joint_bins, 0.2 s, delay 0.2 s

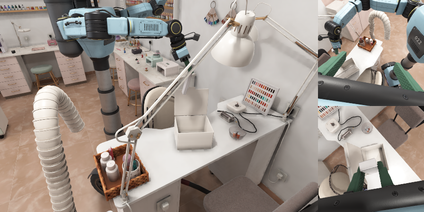R joints 100 34 -104 78 -93 60 28, 627 -190 457, 42 14 -90, 31 -95 0, 30. L joints 99 42 -51 94 -46 90 -48, 373 112 771, -14 -77 -62, -89 37 -27, 110. Torso joints 542. Camera 726 -1034 773, -25 81 -53, 96 28 -2

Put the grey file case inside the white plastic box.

126 128 130 127 126 128 128 57 125 128 130 129 127 128 128 255 122
